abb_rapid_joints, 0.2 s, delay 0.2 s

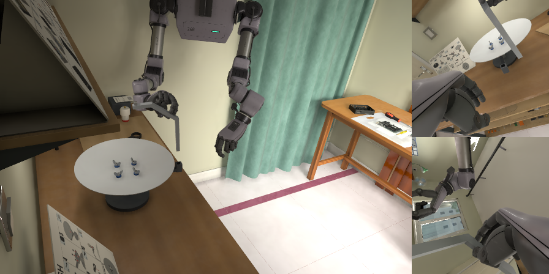R joints 13 2 93 104 -41 -128, 633 -81 339, 92 35 -17, -8 61 79, 8, tips 14 35 124, 21 58 125, 5 58 124, -12 43 56, -28 40 51. L joints 37 -7 68 19 -77 -43, 647 139 204, 1 0 -100, -70 72 0, 23, tips 15 -28 124, 22 -66 125, 5 -65 125, -11 -40 66, -27 -38 60. Torso joints 630. Base. Camera 1672 52 857, -87 1 -50, -4 100 9
T_ROB_R: MoveAbsJ [12.8,2.1,92.9,104.2,-41.1,-127.5], vmax, fine, tool0;
T_ROB_R: g_MoveTo 8.1;
T_ROB_R: Set_thumb [14.3,34.7,123.8];
T_ROB_R: Set_index [21.4,58.1,124.5];
T_ROB_R: Set_middle [5.0,57.5,124.5];
T_ROB_R: Set_ring [-11.8,43.5,55.5];
T_ROB_R: Set_little [-27.7,39.8,51.1];
T_ROB_L: MoveAbsJ [36.6,-6.6,67.8,19.3,-76.8,-43.0], vmax, fine, tool0;
T_ROB_L: g_MoveTo 23.0;
T_ROB_L: Set_thumb [15.2,-27.9,123.8];
T_ROB_L: Set_index [22.2,-66.2,125.1];
T_ROB_L: Set_middle [5.0,-65.5,125.2];
T_ROB_L: Set_ring [-11.3,-39.9,65.9];
T_ROB_L: Set_little [-27.0,-37.6,59.6];
Set_torso [630.1];
Set_base [0.0,0.0,0.0];

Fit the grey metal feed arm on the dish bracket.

T_ROB_R: MoveAbsJ [21.9,2.5,73.2,122.6,-54.7,-155.5], vmax, fine, tool0;
T_ROB_R: g_MoveTo 0.0;
T_ROB_R: Set_thumb [19.7,70.9,105.4];
T_ROB_R: Set_index [20.6,41.7,117.7];
T_ROB_R: Set_middle [5.0,38.8,113.7];
T_ROB_R: Set_ring [-11.6,43.5,55.5];
T_ROB_R: Set_little [-27.5,39.8,51.0];
T_ROB_L: MoveAbsJ [36.7,-6.6,67.7,19.4,-76.8,-42.9], vmax, fine, tool0;
T_ROB_L: Set_thumb [15.2,-28.0,124.2];
T_ROB_L: Set_index [22.2,-66.0,125.1];
T_ROB_L: Set_middle [5.0,-65.4,125.2];
T_ROB_L: Set_ring [-11.5,-39.8,65.7];
T_ROB_L: Set_little [-27.1,-37.8,60.0];
